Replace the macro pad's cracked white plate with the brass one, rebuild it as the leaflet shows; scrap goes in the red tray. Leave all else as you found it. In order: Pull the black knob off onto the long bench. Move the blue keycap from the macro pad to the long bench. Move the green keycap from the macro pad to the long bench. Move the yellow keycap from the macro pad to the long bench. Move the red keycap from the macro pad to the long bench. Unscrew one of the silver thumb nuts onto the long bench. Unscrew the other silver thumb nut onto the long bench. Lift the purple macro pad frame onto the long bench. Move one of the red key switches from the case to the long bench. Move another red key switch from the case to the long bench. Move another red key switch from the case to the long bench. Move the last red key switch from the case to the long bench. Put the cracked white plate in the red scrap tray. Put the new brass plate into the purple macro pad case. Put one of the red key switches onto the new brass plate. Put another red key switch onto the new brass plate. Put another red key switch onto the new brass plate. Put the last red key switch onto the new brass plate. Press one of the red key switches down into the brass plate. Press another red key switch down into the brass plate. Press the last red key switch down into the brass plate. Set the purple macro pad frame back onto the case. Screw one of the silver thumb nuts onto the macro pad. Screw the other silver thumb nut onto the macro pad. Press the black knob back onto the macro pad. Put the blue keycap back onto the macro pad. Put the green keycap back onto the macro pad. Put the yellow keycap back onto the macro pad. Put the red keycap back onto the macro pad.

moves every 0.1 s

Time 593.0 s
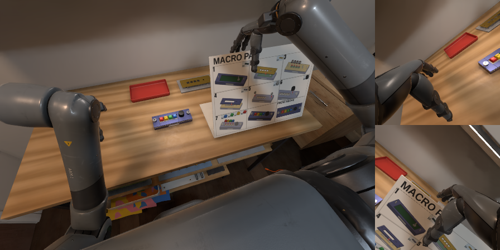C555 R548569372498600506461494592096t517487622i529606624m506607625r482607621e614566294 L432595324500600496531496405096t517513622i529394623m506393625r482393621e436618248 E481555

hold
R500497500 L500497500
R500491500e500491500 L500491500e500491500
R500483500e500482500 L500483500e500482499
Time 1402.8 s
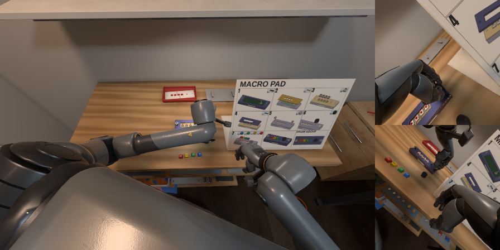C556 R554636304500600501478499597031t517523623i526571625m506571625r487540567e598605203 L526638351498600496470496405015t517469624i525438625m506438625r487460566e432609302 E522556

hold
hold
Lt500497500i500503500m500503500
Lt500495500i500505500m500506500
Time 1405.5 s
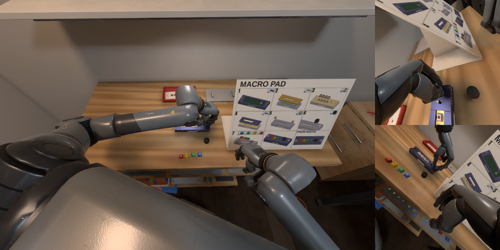C556 R554636304500600501478499597031t517523623i526571625m506571625r487540567e598605203 L525639350495600500409496460006t517466623i525442624m506443625r486457556e418594311 E522556

L499500501500529500500
L499500501500529500500
L500501501500529500500
L500500501499529500500
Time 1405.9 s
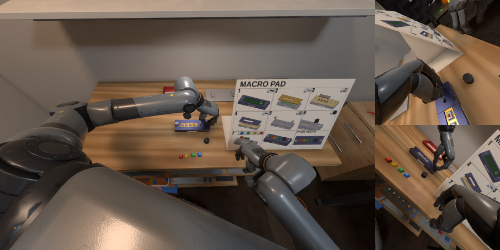C556 R554636304500600501478499597031t517523623i526571625m506571625r487540567e598605203 L524639350496600503400496502006t517466623i525442624m506443625r486457556e418586318 E522556

L499500501499528500500
L499501501500529500500
L500501501500529500500
L500500501500529500500
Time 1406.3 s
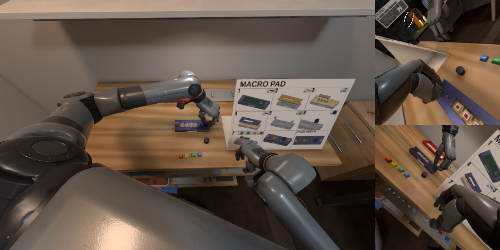C556 R554636304500600501478499597031t517523623i526571625m506571625r487540567e598605203 L523639350498600504410496543006t518465623i525442624m506443625r486457556e423582323 E522556

L500500500500529501500
L500501500500529501500
L500501501499529501500
L500501501499528500500
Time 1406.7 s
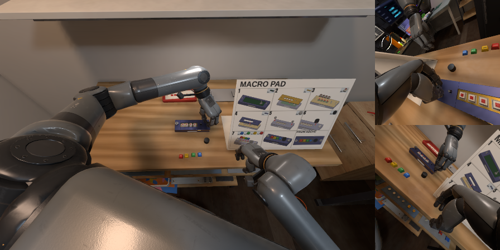C556 R554636304500600501478499597031t517523623i526571625m506571625r487540567e598605203 L522639351500600505435496576006t518465623i525441624m506443625r486457556e433581328 E522556

L500501500500523500500t499492498
L500501500500517501500
L500501500500510501500
hold
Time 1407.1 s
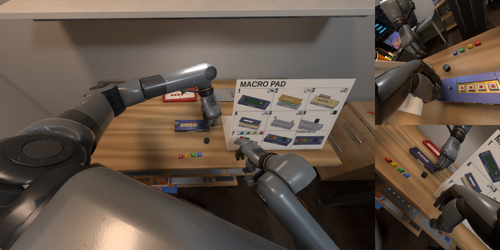C556 R554636304500600501478499597031t517523623i526571625m506571625r487540567e598605203 L522639351501600505453496588006t517465623i525442624m506443625r486457556e439580330 E522556

hold
Lt500494498i500504499m500503498
L500500500500499501500t500498500i500501500m500501500
L501499500499492501500t500501500i500499500m500499500
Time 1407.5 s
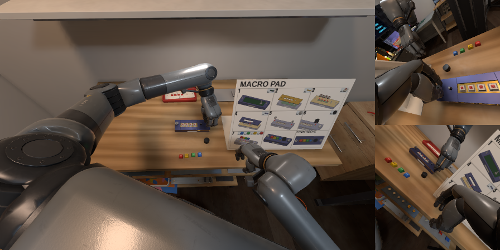C556 R554636304500600501478499597031t517523623i526571625m506571625r487540567e598605203 L522639351500600504451496587008t517466624i525441625m506443625r486457556e440580330 E522556

L501498499499483501500t500501500i500498500m500499500
L500498499500469500500t500502500i500498500m500498500
L500498499501458500500t500502500i500497500m500497500
L500498499500453500500
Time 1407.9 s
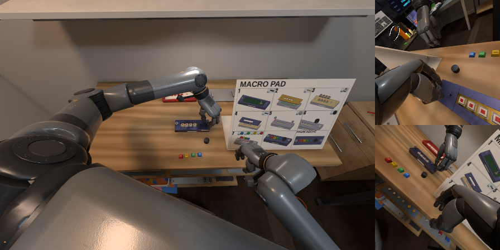C556 R554636303500600501478499597031t517523623i526571625m506571625r487540567e598605202 L523638350497600504421495561012t516468624i525439625m506441625r486457556e429581326 E522556

L500498499500454499500
L500500500501454499500m500497500r500501503
L501500499501455499500m500498500r500501505
L501499499500455499500r500501505
